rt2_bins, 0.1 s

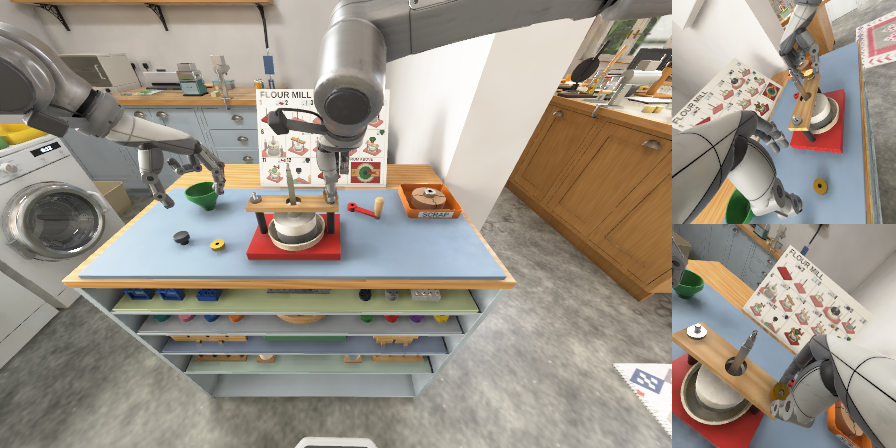R 537 21 145, 0 1 -100, 99 11 0, 13, tips 15 30 134, 16 69 135, 7 48 68, -11 47 60. L 504 281 157, 0 0 -100, -67 74 0, 70, tips 12 -8 134, 26 -93 136, 7 -94 135, -11 -43 71. Camera 140 3 384, 77 1 -63, 2 -100 0

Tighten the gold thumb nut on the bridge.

0 128 128 128 127 126 114 255 128 128 128 128 128 128 128 128 128 128 128 128 128 128 128 128 128 128 84 128 128 128 128 128 128 128 128 128 128 128 128
